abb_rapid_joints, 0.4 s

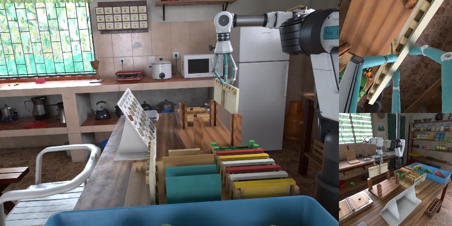R joints 77 137 -73 115 -82 94 -16, 104 -596 302, -5 -5 -100, -100 7 5, 32, tips 0 -1 198, 28 18 200, -28 18 200. Torso joints 421. Base. Camera 634 544 496, -21 -94 -26, -97 22 -4
MoveAbsJ [76.8,136.5,-73.3,115.4,-81.9,94.1,-15.9], vmax, fine, tool0;
g_MoveTo 31.9;
Set_thumb [0.0,-1.2,198.0];
Set_index [27.6,17.8,199.9];
Set_middle [-27.6,17.9,199.6];
Set_torso [421.0];
Set_base [0.0,0.0,0.0];

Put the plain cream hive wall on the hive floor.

MoveAbsJ [77.1,135.8,-75.3,112.9,-81.2,93.5,-17.9], vmax, fine, tool0;
g_MoveTo 34.2;
Set_thumb [0.0,17.6,189.6];
Set_index [25.5,2.3,197.8];
Set_middle [-26.2,3.3,197.7];
Set_base [0.0,0.2,0.0];
